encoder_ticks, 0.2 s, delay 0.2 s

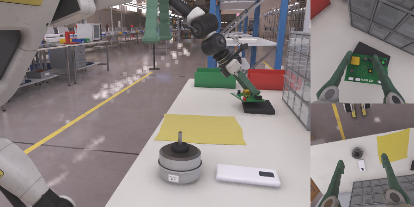R joints 168 0 -117 97 -57 43 -172, 513 -13 1103, 0 0 -100, 0 100 0, 124. L joints -40 134 33 83 -25 -18 -34, 774 551 868, 63 22 -74, 32 -95 -1, 68. Torso joints 391. Camera 650 -627 1122, -22 94 -27, 97 23 -1
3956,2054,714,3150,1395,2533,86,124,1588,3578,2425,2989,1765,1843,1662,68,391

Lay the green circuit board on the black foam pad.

3956,2054,714,3150,1395,2533,86,124,1541,3599,2401,2842,1920,2034,1487,55,391
